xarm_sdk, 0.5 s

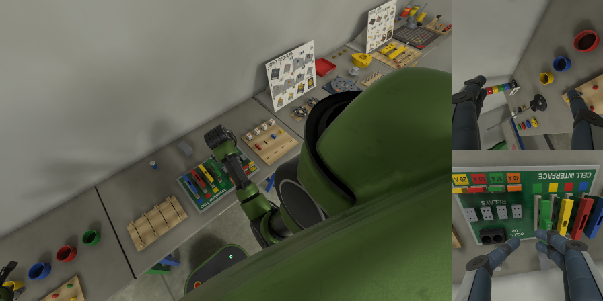R 472 -305 148, 16 13 -98, -7 99 12, 23, tips 0 -21 146, 12 20 146, -12 20 147. L 473 511 248, 63 47 -62, -50 -37 -78, 126, tips 0 75 145, 12 -74 147, -12 -74 147. Base. Head -37 57. Camera 88 -41 927, 43 -33 -84, -60 -80 0
right.set_servo_cartesian([471.9, -304.8, 148.1, 173.0, 9.7, -177.3])
right.set_gripper_position(158)
right.move_thumb(0.0, -20.8, 145.6)
right.move_index(11.5, 19.7, 146.5)
right.move_middle(-11.5, 19.8, 146.9)
left.set_servo_cartesian([472.9, 511.5, 247.8, -128.5, 0.0, -53.3])
left.set_gripper_position(850)
left.move_thumb(0.0, 75.2, 145.4)
left.move_index(11.5, -74.1, 146.5)
left.move_middle(-11.5, -74.1, 146.5)
base.move(0.0, 0.0, 0.0)
head.move(-37.1, 57.3)

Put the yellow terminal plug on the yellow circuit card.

right.set_servo_cartesian([467.7, -441.2, 125.0, 174.6, 9.9, -178.0])
right.move_thumb(0.0, -20.7, 145.6)
right.move_index(11.5, 19.9, 146.4)
right.move_middle(-11.5, 20.4, 146.9)
left.set_servo_cartesian([473.0, 511.0, 247.9, -128.5, 0.1, -53.3])
head.move(-37.0, 57.3)
